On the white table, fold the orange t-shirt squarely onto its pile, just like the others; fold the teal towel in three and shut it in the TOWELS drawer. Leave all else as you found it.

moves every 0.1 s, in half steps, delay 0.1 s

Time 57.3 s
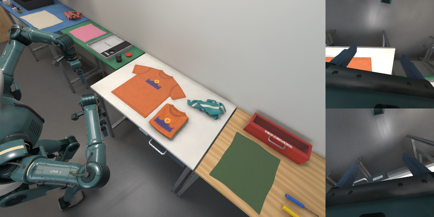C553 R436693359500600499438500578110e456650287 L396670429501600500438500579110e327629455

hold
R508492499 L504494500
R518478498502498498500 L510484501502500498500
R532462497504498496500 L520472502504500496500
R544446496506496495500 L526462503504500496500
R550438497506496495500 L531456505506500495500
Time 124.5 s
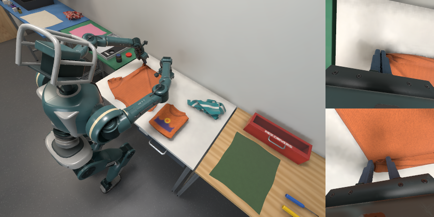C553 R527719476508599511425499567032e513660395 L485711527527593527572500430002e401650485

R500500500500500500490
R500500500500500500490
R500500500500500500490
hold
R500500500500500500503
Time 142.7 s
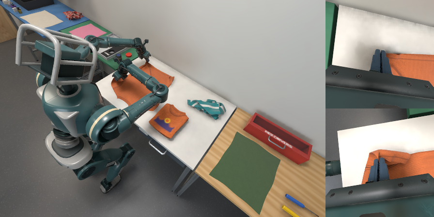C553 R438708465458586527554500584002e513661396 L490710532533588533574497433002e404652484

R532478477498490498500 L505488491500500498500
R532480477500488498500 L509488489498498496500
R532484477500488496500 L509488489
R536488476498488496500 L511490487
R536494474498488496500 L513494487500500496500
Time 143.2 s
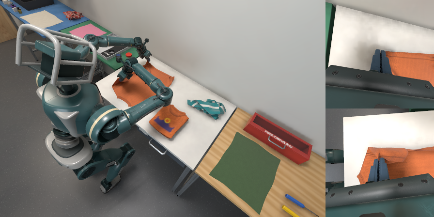C553 R447702459457588522545499589002e518659389 L492707529535588532575494434002e404650484

R536500474498486498500 L513498489
R538502474498486496500 L513498489500498496500
R539502472498486496500 L517498486
R539502472498486496500 L519498484500500496500
R539504472498486496500 L521500484500500496500
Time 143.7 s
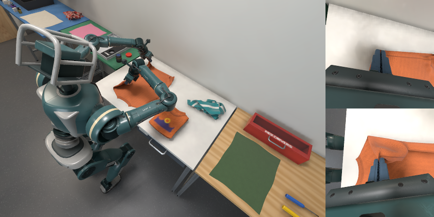C553 R457702451458589515533500594002e523660382 L497706525538587532575492434002e405650483

R539506472500486496500 L521502486500500496500
R540506474500488496500 L521500486500498496500
R536510474498486496500e512496475 L521502484498498496500
R534514477497486494500e508498481 L521506484498498496500
R536520476497488494500e508508481 L523512486498498496500
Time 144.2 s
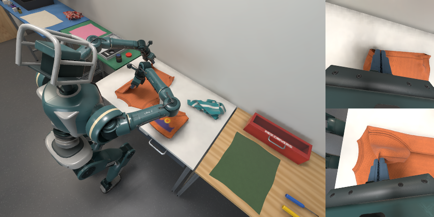C553 R468704444459591509521500598002e527661374 L502706521541586532575489435002e408650481

R532524479499488494500e510508477 L525516486498498496500
R530526481499488494500 L523518486498496496500
R527524483499488494500 L519516488
R525526486499492494500 L517516490500498498500
R521526488499494494500 L517516490498498498500
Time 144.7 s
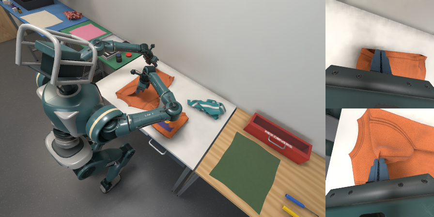C553 R476711439464593504510500599002e529663369 L508710517542585531576485437002e413653478

R515520490500494496500 L513514493498498498500
R509516493 L510510495
R504510498500498498500
hold
R500498500
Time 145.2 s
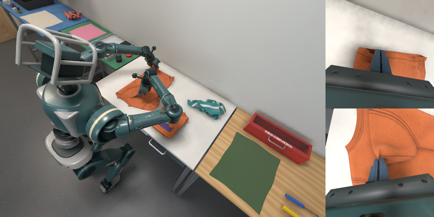C553 R479715437466594503507500600002e530664367 L511713516543585531577484438002e416656477

hold
R500500500 L500502500
R502506500 L500506500498500498500
R506512497498500502510 L502510500498500498510
R506510497 L502510498
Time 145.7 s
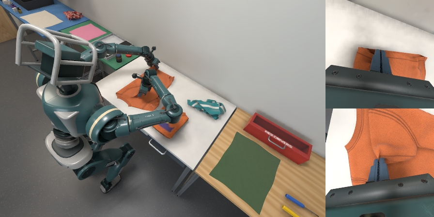C553 R480716437466594502507500600003e530665367 L511714516543585530576483438002e416656477

R506506497500500500520 L502506498500502500522
hold
R502498500500500500515 L500498500500500500513
R502490500500502500500 L500490500
R502482500500504500500 L500482500
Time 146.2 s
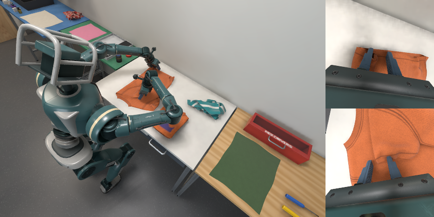C553 R481716436466594502507500600036e530665366 L511715516544585530576483437034e416657477

R502472500498506500500 L498474498502504502500
R506466499498510498500 L496470496502506504500
R508466499500512498500 L495468494502506504500
R508468499500514498500 L495470492502508504500
R510470501498514498500 L493472491502508504500
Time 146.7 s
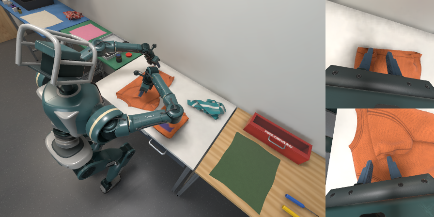C553 R482708436467594504516501599036e530662365 L510707515543585530573486434034e415653477

R514472501498516498500 L489472489503510506500
R524474500500520498500 L485472485503512508500
R534474501500524498500 L480474482503514508500
R545474504500528496500 L474472478501518510500e477472508
R551474503500530496500 L467472475499522512500e473470509
